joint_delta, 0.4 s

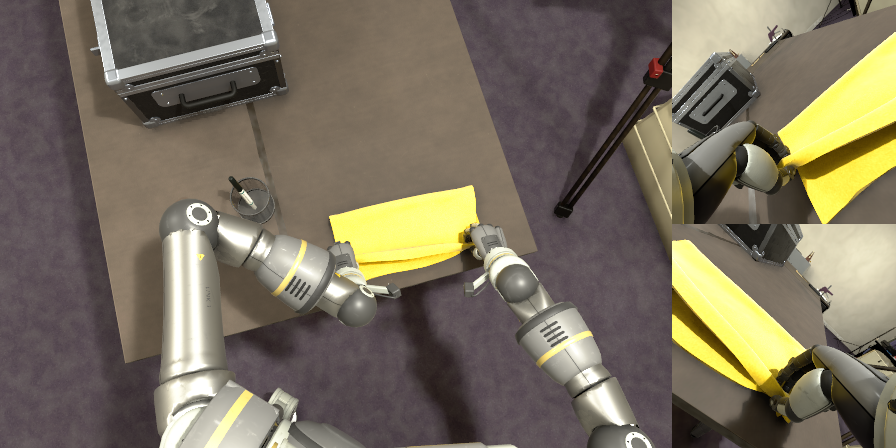R joints 105 30 -94 82 -129 31 -154, 765 -29 17, 5 5 -100, 74 67 7, 8, tips 13 29 104, 20 51 105, 5 50 104, -8 34 55, -18 33 49. L joints 110 44 -111 124 29 -100 136, 594 187 49, 3 3 -100, -70 -71 -4, 1, tips 14 -36 102, 19 -50 105, 5 -49 104, -8 -36 47, -18 -35 43. Torso joints 82. Camera 451 115 1181, 17 11 -98, 50 -87 -1

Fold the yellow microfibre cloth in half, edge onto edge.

R496504502503493493503532t500484501i499520499m500518500r500500500l501499501 L500500500500500499500499t500488495i499509497m500508496r500501500l501501500
